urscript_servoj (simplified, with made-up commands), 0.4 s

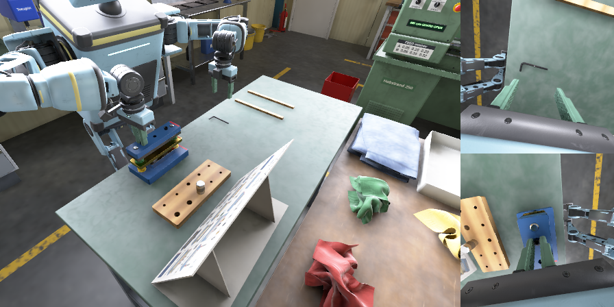R joints 126 44 -104 127 -83 81 165, 376 -167 144, 0 0 -100, -99 -11 0, 12. L joints 108 60 -81 130 93 -96 -18, 373 252 152, 0 0 -100, 100 5 0, 70. Torso joints 456. Base. Camera 975 -494 660, -44 60 -67, 78 62 4
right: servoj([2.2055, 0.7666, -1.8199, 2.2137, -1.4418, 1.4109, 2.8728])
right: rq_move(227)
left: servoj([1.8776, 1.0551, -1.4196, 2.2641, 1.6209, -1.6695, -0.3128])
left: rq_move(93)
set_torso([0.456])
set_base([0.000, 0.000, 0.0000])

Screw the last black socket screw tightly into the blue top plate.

right: servoj([2.1894, 0.7681, -1.8059, 2.2125, -1.4485, 1.4208, 2.5537])
right: rq_move(191)
left: servoj([1.8753, 1.0548, -1.4214, 2.2631, 1.6189, -1.6680, -0.3136])
set_base([0.000, 0.000, -0.0001])
